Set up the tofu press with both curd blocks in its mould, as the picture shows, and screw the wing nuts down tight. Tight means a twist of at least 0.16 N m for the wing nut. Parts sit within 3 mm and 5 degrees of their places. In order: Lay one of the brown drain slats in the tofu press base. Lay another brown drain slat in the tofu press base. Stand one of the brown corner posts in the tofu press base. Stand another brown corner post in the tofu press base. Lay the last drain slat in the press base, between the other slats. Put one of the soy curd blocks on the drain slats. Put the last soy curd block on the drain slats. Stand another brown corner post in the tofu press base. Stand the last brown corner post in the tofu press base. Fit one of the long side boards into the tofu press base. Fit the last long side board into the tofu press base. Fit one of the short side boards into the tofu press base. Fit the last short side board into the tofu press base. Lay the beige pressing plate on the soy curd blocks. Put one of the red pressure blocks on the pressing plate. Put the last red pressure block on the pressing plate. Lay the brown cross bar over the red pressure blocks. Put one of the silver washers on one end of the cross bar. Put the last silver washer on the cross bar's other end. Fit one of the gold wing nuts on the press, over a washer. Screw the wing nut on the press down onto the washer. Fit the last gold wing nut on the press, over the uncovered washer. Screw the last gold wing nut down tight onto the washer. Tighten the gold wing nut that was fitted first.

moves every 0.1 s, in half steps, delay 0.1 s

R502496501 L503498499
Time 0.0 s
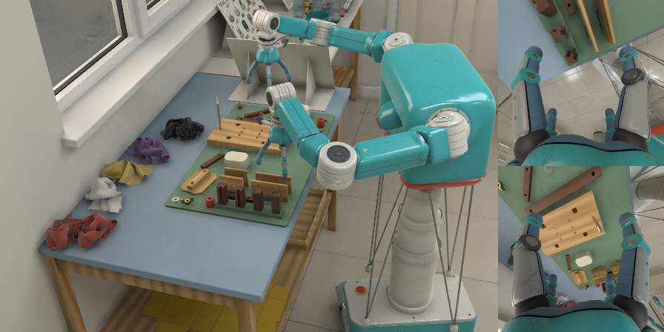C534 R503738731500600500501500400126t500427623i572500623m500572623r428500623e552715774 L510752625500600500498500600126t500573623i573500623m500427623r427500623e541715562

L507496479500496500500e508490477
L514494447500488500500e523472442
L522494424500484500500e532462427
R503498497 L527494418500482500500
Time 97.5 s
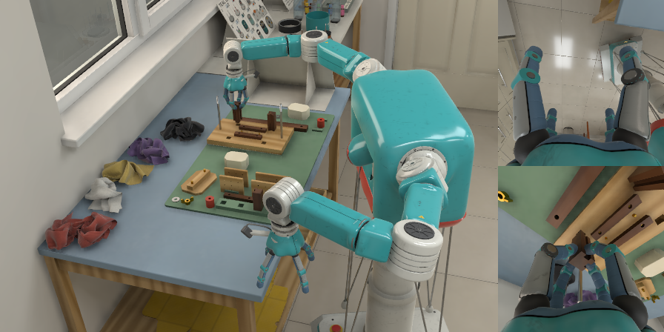C534 R472774752499600500463500407016t500485622i514500622m500514622r483500622e544717748 L505749507500600500446500584126t500573623i573500623m500427623r427500623e565700467

Rt499515491i487493493m495494497r521494488
Rt499515492i487493493m495494498r521494488
Rt499515492i487493493m495494498r521494488
Rt499515492i487493493m495494498r521494488
Rt499515491i487493493m495494497r521494488
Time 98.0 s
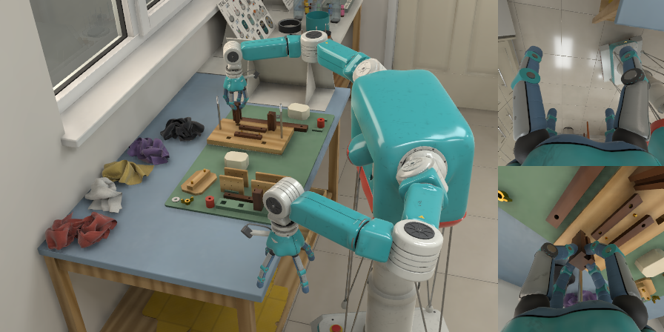C534 R472774752499600500463500407016t500485622i514500622m500514622r483500622e544717748 L505749507500600500446500584126t500573623i573500623m500427623r427500623e565700467

R502498501498500499500t499515491i487493493m495494497r521494488
R504500502t499515491i487493493m495494497r521494488
R503502503497500501500t499515491i487493493m495494497r521494488
R503502503t499515492i487493493m495494497r521494488
R501502503497500501500t499515492i487493493m495494497r521494488
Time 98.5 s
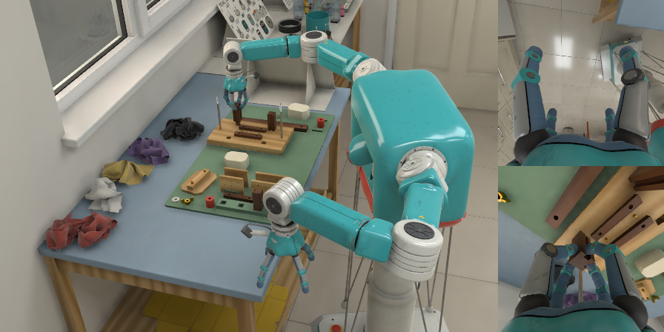C534 R472775753499600499463498407016t500485622i514500622m500514622r483500622e544717748 L505749507500600500446500584126t500573623i573500623m500427623r427500623e565700467

R502502501t499515492i487493494m495494498r521494489
R503502499497500501500t499515492i487493494m495494498r521494489
Rt499515492i487493494m495494498r521494489
R502496501t499515492i487493493m495494497r521494488
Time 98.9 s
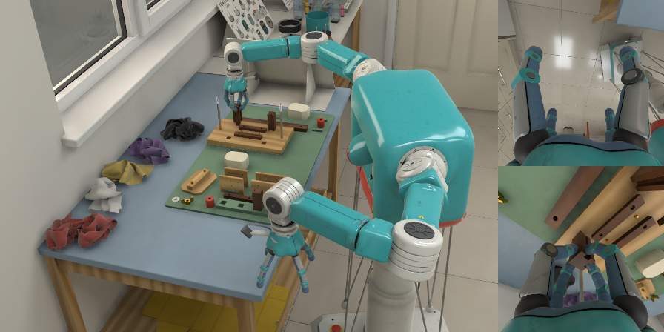C534 R472776753499600497463497407016t500484622i514500622m500514622r483500623e545718748 L505749507500600500446500584126t500573623i573500623m500427623r427500623e565700467

Rt499515492i487493493m495494497r521494488
Rt499515492i487493493m495494497r521494488
Rt499515492i487493493m495494497r521494488
Rt499515492i487493493m495494497r521494488
Rt499515492i487493493m495494497r521494488
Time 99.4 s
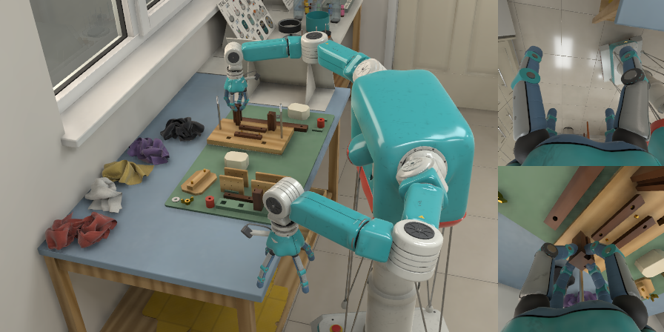C534 R472776753499600497463497407016t500484622i514500622m500514622r483500623e545718748 L505749507500600500446500584126t500573623i573500623m500427623r427500623e565700467

Rt499515492i487493493m495494497r521494488
Rt499515492i487493493m495494497r521494488
R500498500t499515492i487493494m495494498r521494488
Rt499515492i487493494m495494498r521494488
R500500500t499515492i487493493m495494497r521494488
R501502498t499515492i487493493m495494497r521494488
R501502498t499515492i487493493m495494497r521494488
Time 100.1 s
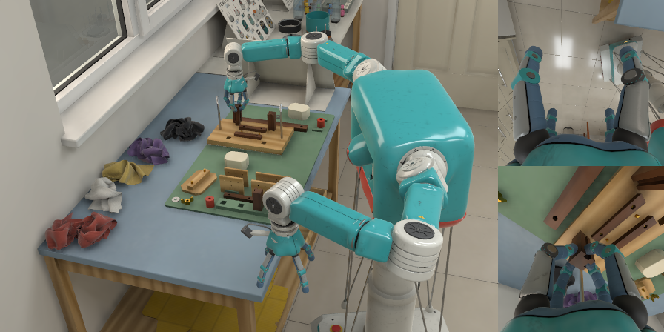C534 R472777753499600497463497407016t500484622i514500623m500514622r483500623e544718748 L505749507500600500446500584126t500573623i573500623m500427623r427500623e565700467

R501502498t499515492i487493493m495494497r521494488
R502502501t499515492i487493493m495494497r521494488
R502502501t499515492i487493493m495494497r521494488
R503502499t499515492i487493493m495494497r521494488
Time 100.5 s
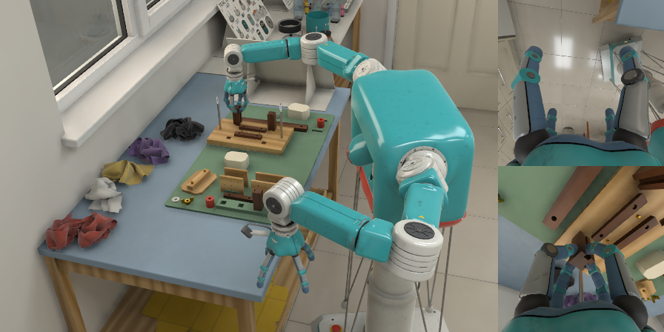C534 R472778753499600497463497407016t500484622i514500623m500514622r483500623e544719748 L505749507500600500446500584126t500573623i573500623m500427623r427500623e565700467

R503502499t499515492i487493493m495494497r521494488
R502500501t499515492i487493493m495494497r521494488
R502500501t499515492i487493493m495494497r521494488
R502502501t499515492i487493493m495494497r521494488
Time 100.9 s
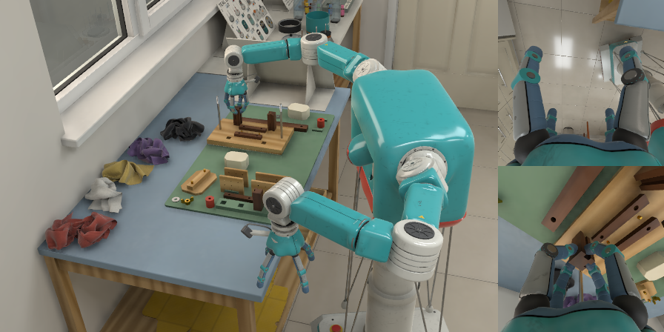C534 R472779753499600497463497407016t500484622i514500623m500514622r483500623e545719748 L505749507500600500446500584126t500573623i573500623m500427623r427500623e565700467

R502502501t499515492i487493493m495494497r521494488
R500502500t499515492i487493493m495494497r521494488
Rt499515492i487493493m495494497r521494488
Rt499515492i487493493m495494497r521494488
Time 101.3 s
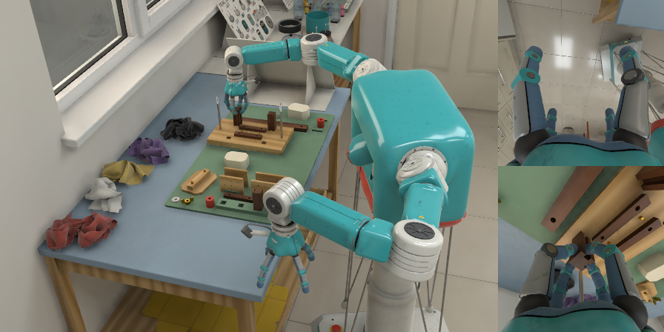C534 R472780752499600497463497407016t500485622i514500622m500514622r483500623e544720748 L506749507500600500446500584126t500573623i573500623m500427623r427500623e565700467

R502502501t499515492i487493493m495494498r521494488
Rt499515492i487493493m495494498r521494488
Rt499515492i487493493m495494497r521494488
Rt499515492i487493493m495494497r521494488
Rt499515492i487493493m495494497r521494488
Rt499508496i493497497m497497499r511497495
R503500499t500499500i499500500m500500501r501500500
Rt500498500i502500500m500502500r499500500
Rt500498500i503500500m500503500r498500500
Rt500497500i504500500m500505500r497500500
Rt500492500i510500500m500511501r492500500
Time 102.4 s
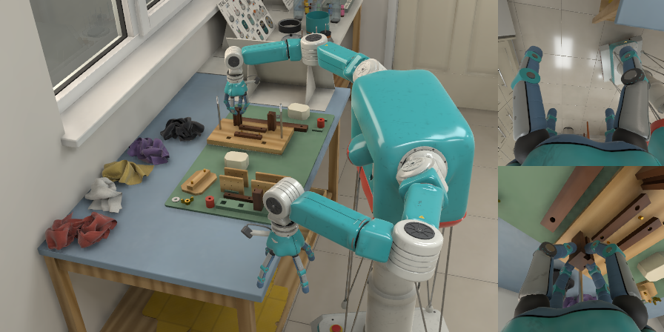C534 R472780752499600497463497407019t500482623i517500623m500514621r480500623e545720748 L505749507500600500446500584126t500573623i573500623m500427623r427500623e565700467

Rt500490500i513500500m500516502r490500500
Ri510500500m500517502r493500500
Ri505500500m500515501
Rm500504500
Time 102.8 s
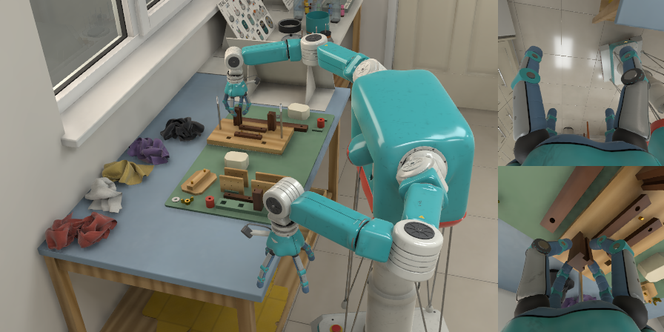C534 R472780752499600497463497407044t500472623i528500623m500529623r472500623e545720748 L505749507500600500446500584126t500573623i573500623m500427623r427500623e565700467

R502488501m500498500
R500476500
R498462499m500497500
R498452499
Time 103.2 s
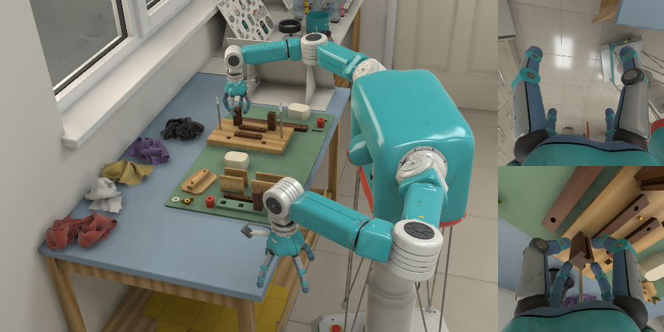C534 R472777752499600497463497407045t500471623i529500623m500530623r472500623e545718748 L505749507500600500446500584126t500573623i573500623m500427623r427500623e565700467

R500450485
R500458461e502478501
R501470442500504500500
R503482434501510498500
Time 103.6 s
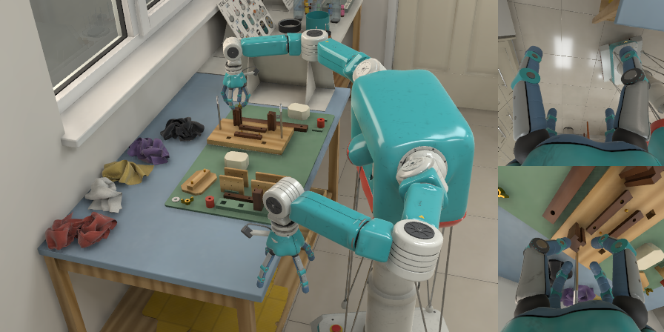C534 R472768747498600497463497407044t500471623i529500623m500529623r472500623e545714748 L505749507500600500446500584126t500573623i573500623m500427623r427500623e565700467

R504492430501518498500
R500494430501522498500
R498494429500524500500
R498494429500526500500
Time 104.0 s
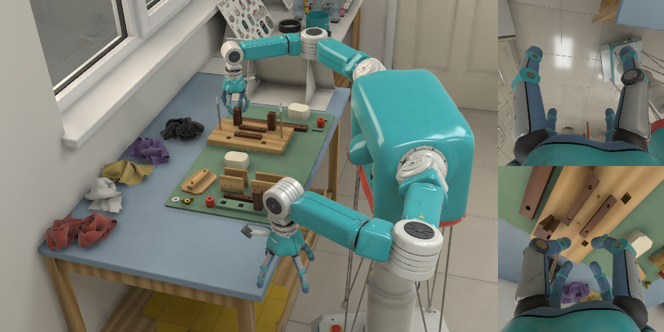C534 R472767731499600498450498413044t500471623i529500623m500529623r472500623e543714747 L505749507500600500446500584126t500573623i573500623m500427623r427500623e565700466

R498494429501526498500
R497496431501524498500
R496496429500524500500e471502481
R497498427500526500500
